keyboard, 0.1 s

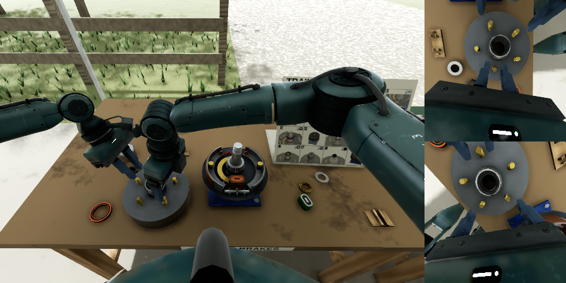R -115 425 289, -9 100 3, 34 0 94, 92. L -216 422 322, 40 91 -11, -28 0 -96, 25. Base. Head 0 44. Camera 1338, 0 70 72, 100 0 0

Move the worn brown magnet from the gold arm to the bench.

R> d9 r10 w1 e4 L> a2 r8 w2 q3 j1
